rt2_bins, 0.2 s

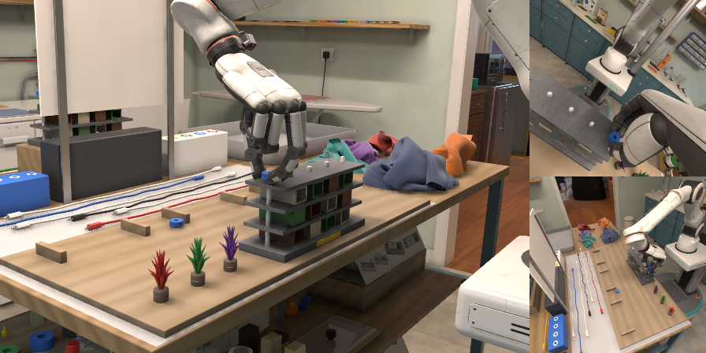R 517 176 1013, 1 -1 -100, -100 -4 -1, 17, tips 19 44 177, 33 83 177, 9 81 177, -14 61 80, -31 59 73. Base. Camera -74 975 1233, 59 -78 -23, -79 -61 3

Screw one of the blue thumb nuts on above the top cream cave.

0 129 128 128 128 129 73 249 126 113 132 129 134 130 128 133 131 128 128 128 128 128 128 128 128 128
